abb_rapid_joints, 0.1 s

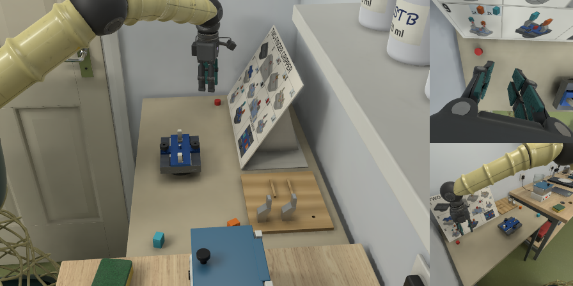R joints 122 -10 49 67 -38 -69 75, 792 256 71, -1 -1 -100, -36 -93 1, 40. Torso joints 557. Camera 578 -1078 774, 14 81 -57, 98 -18 0
MoveAbsJ [122.4,-10.4,49.1,67.2,-38.1,-68.8,75.2], vmax, fine, tool0;
g_MoveTo 40.2;
Set_torso [556.5];

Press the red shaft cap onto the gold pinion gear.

MoveAbsJ [117.4,-14.5,48.7,59.2,-39.2,-69.6,68.9], vmax, fine, tool0;
